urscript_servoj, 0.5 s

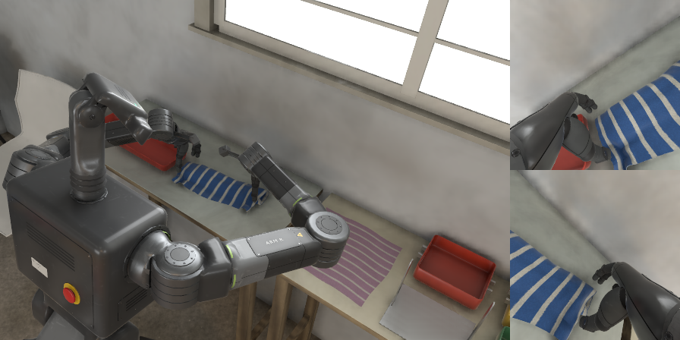R joints 92 33 -86 102 51 -73 64, 573 -77 821, 0 0 -100, 99 16 0, 73, tips 15 3 125, 23 90 125, 6 90 125, -10 40 66, -21 39 60. L joints 65 41 -52 116 36 -97 62, 530 182 824, 0 0 -100, -99 -15 0, 78, tips 15 0 124, 24 -93 126, 7 -93 126, -10 -40 66, -22 -39 60. Torso joints 179. Base. Camera -319 -608 1757, 65 41 -64, 58 -81 7
servoj([1.6080, 0.5743, -1.5012, 1.7770, 0.8907, -1.2725, 1.1163]) # right
rq_move(62) # right
set_thumb([0.015, 0.003, 0.125]) # right
set_index([0.023, 0.090, 0.125]) # right
set_middle([0.006, 0.090, 0.125]) # right
set_ring([-0.010, 0.040, 0.066]) # right
set_little([-0.021, 0.039, 0.060]) # right
servoj([1.1342, 0.7084, -0.9145, 2.0268, 0.6302, -1.6973, 1.0903]) # left
rq_move(48) # left
set_thumb([0.015, 0.000, 0.124]) # left
set_index([0.024, -0.093, 0.126]) # left
set_middle([0.007, -0.093, 0.126]) # left
set_ring([-0.010, -0.040, 0.066]) # left
set_little([-0.022, -0.039, 0.060]) # left
set_torso([0.179])
set_base([0.000, 0.000, 0.0000])

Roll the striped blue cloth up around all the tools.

servoj([1.5986, 0.5738, -1.5043, 1.7751, 0.8788, -1.2652, 1.1193]) # right
rq_move(63) # right
set_thumb([0.015, 0.004, 0.124]) # right
set_index([0.023, 0.091, 0.125]) # right
set_middle([0.006, 0.091, 0.125]) # right
set_little([-0.021, 0.039, 0.059]) # right
servoj([1.1212, 0.7117, -0.9194, 2.0268, 0.6192, -1.6837, 1.0917]) # left
set_thumb([0.015, -0.001, 0.125]) # left
set_index([0.024, -0.094, 0.126]) # left
set_middle([0.007, -0.094, 0.126]) # left
set_little([-0.021, -0.039, 0.059]) # left
